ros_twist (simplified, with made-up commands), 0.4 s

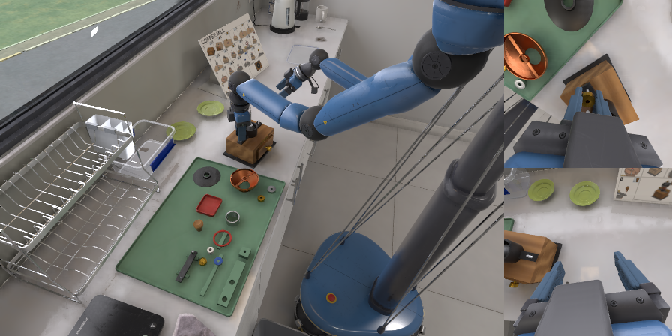R 621 -206 1002, 61 24 -75, 36 -93 0, 94. L 619 87 974, 0 1 -100, 74 -67 0, 23. Base. Camera 91 845 1737, 37 -59 -71, -84 -54 1

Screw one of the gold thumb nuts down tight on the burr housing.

right_twist: {linear: {x: 0.000, y: 0.000, z: 0.000}, angular: {x: 0.00, y: 0.00, z: 0.00}}
right_gripper: {position: 0.094}
left_twist: {linear: {x: 0.001, y: 0.000, z: -0.010}, angular: {x: 0.00, y: 0.00, z: 0.00}}
left_gripper: {position: 0.000}
cmd_vel: {linear: {x: 0.000, y: 0.000}, angular: {z: 0.000}}
